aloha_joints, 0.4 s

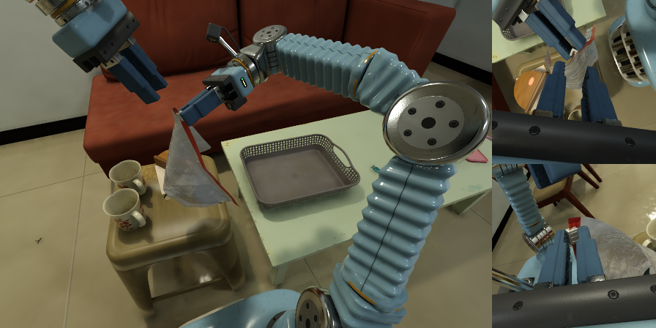R joints 25 16 38 88 43 91 107, 424 -68 822, -31 91 -29, 91 19 -37, 13. L joints -31 26 11 48 3 104 97, 431 -23 880, -7 -45 -89, -82 53 -21, 22. Torso joints 155. Camera 48 -31 1061, 65 -26 -71, -37 -93 0
[-0.535, 0.455, 0.196, 0.846, 0.046, 1.822, 1.685, 0.24, 0.440, 0.278, 0.669, 1.536, 0.756, 1.580, 1.865, 0.13, 0.155]

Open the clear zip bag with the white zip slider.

[-0.546, 0.476, 0.197, 0.816, 0.036, 1.840, 1.682, 0.24, 0.445, 0.265, 0.668, 1.540, 0.782, 1.571, 1.880, 0.00, 0.155]
